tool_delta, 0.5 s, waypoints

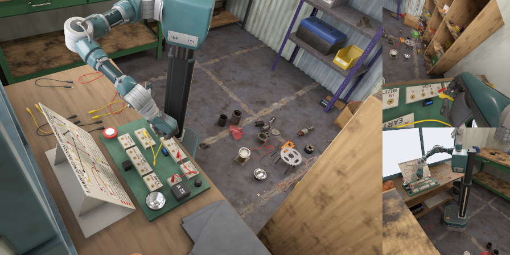R 18 869 723, 2 100 -2, 99 -2 -11, 1, tips 17 35 106, 19 56 108, 7 45 63, -10 43 56, -22 42 51. Base. Camera 1791, 10 74 67, 99 -14 0

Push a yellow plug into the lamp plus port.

R427492492492440470499t501506497i501492497m500499500r500500500l501499501
